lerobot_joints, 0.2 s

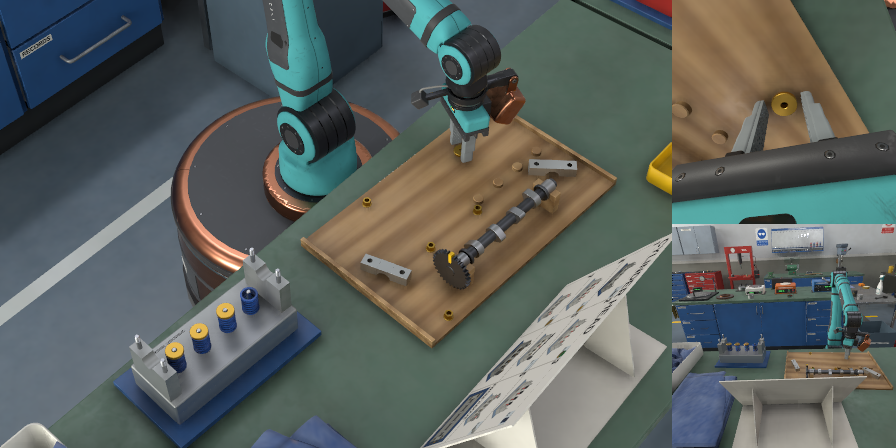R joints 22 -16 124 0 72 -67, 448 -158 28, 0 0 -100, -71 71 0, 39. Camera 888 -1549 1533, -29 57 -77, 90 43 -2
{"j1.pos": 22.2, "j2.pos": -16.0, "j3.pos": 123.5, "j4.pos": 0.0, "j5.pos": 72.4, "j6.pos": -67.2, "grip.pos": 35}

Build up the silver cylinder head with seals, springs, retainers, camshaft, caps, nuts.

{"j1.pos": 22.2, "j2.pos": -15.9, "j3.pos": 123.5, "j4.pos": 0.0, "j5.pos": 72.4, "j6.pos": -67.1, "grip.pos": 0}
